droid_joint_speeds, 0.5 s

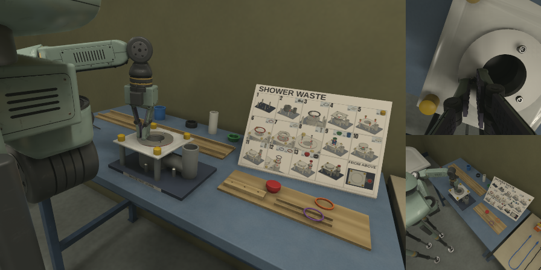R joints -86 104 65 128 64 100 -71, 543 104 969, 0 0 -100, 40 -92 0, 7. Torso joints 619. Base. Camera 40 -398 1252, 81 46 -37, 52 -85 7

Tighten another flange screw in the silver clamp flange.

[-0.03, 0.02, 0.02, -0.02, 0.00, -0.01, 2.28, 1.00, 0.000, 0.000, 0.000, 0.000]
